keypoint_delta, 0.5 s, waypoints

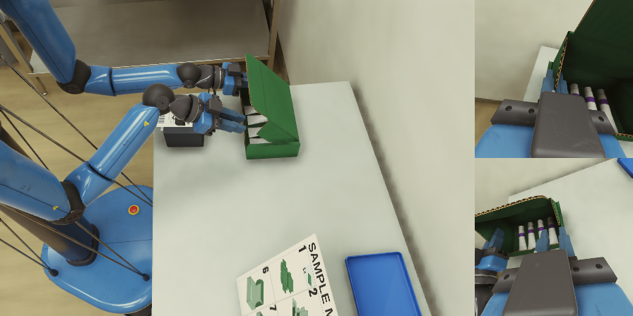R 8 793 585, 85 53 8, 4 8 -100, 22. L 78 853 788, 97 20 9, 10 -4 -99, 6. Base. Camera 1827, 0 86 52, 100 0 0

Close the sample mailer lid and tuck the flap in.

R507410511457543509457545552 L500500500500503506501502494 B500500500
